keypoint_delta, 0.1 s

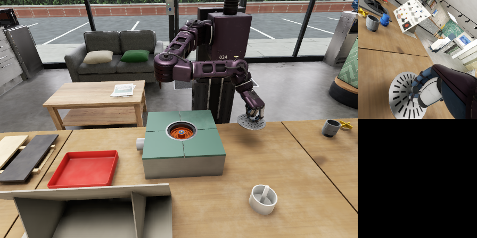R 285 435 630, 0 100 0, 65 0 -76, 14, tips 13 26 104, 20 52 105, 5 53 105, -9 36 46, -18 35 42. Base. Camera 567, -1 57 82, 100 1 0

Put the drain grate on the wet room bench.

R540504506511501489494500511t502521492i498489496m500489495r500499500l500500500 B500500500
